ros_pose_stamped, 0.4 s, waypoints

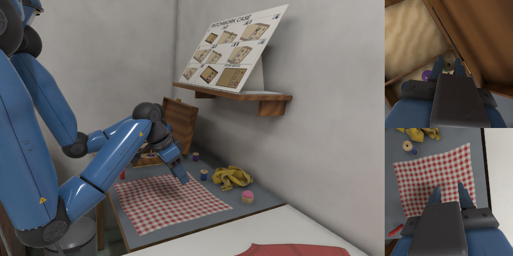R 489 -85 99, 50 0 -87, 0 -100 0, 44. L 608 341 69, 41 49 -77, 77 -64 0, 29. Base. Camera 185 -682 420, 47 85 -24, 88 -47 6
right_pose: {position: {x: 0.4885, y: -0.0851, z: 0.0990}, orientation: {x: -0.967, y: 0.000, z: -0.257, w: 0.001}}
right_gripper: {position: 0.0439}
left_pose: {position: {x: 0.6075, y: 0.3410, z: 0.0691}, orientation: {x: -0.850, y: -0.400, z: -0.309, w: 0.145}}
left_gripper: {position: 0.0286}
base: {forward: 0.0000, left: 0.0000, turn_left: 0.000}

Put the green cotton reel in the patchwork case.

right_pose: {position: {x: 0.4885, y: -0.0847, z: 0.0992}, orientation: {x: -0.967, y: -0.001, z: -0.254, w: -0.002}}
left_pose: {position: {x: 0.6079, y: 0.3409, z: 0.0580}, orientation: {x: -0.851, y: -0.399, z: -0.308, w: 0.147}}
left_gripper: {position: 0.0000}
base: {forward: 0.0004, left: 0.0001, turn_left: 0.000}
